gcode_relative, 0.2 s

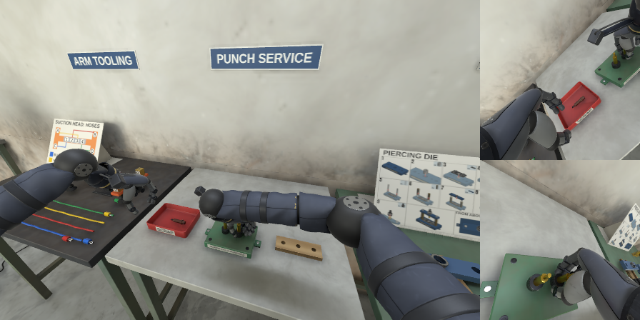R 574 36 46, -1 0 -100, 73 -69 -1, 20, tips 14 29 125, 21 64 126, 4 63 125, -12 58 122, -27 60 109. L 556 341 164, 0 0 -100, -93 38 0, 40, tips 15 -19 124, 24 -74 125, 6 -75 126, -10 -40 66, -21 -39 60. Base. Camera 141 6 549, 89 5 -46, 6 -100 0

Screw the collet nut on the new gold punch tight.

T1 G91 G1 X0.0 Y0.1 Z0.4 A-0.1 B-0.2 C-21.5 S5.1
T1 M100 (thumb) 1.0 0.2 0.3
T2 G91 G1 X0.0 Y0.0 Z0.0 A0.0 B0.0 C0.0 S39.6
